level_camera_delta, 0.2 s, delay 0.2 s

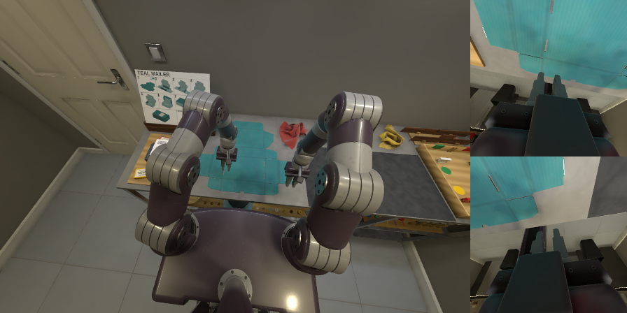R 265 731 303, -6 96 -26, 99 3 -11, 20. L -47 743 397, -9 97 -24, 99 6 -11, 20. Base. Head 6 58. Camera 851, 0 85 53, 100 0 0

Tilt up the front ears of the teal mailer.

R488546513501500498480 L411523479498499495480 B500500500
